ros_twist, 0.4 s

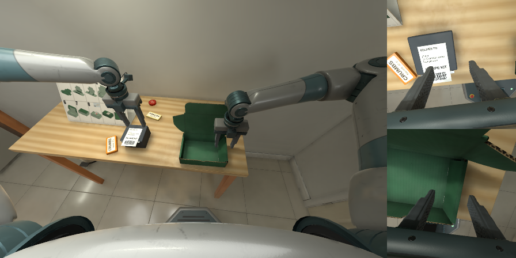R 458 -149 922, 0 -1 -100, -8 -100 0, 66. L 533 281 992, 0 0 -100, -7 -100 0, 70. Base. Head 0 52. Camera 131 0 1469, 61 0 -79, 0 -100 0

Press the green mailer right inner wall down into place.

right_twist: {linear: {x: -0.005, y: -0.004, z: -0.072}, angular: {x: 0.00, y: 0.00, z: 0.00}}
right_gripper: {position: 0.049}
left_twist: {linear: {x: 0.000, y: 0.000, z: 0.000}, angular: {x: 0.00, y: 0.00, z: 0.00}}
left_gripper: {position: 0.070}
cmd_vel: {linear: {x: 0.000, y: 0.000}, angular: {z: 0.000}}
head: {pan: 0.00, tilt: 0.00}
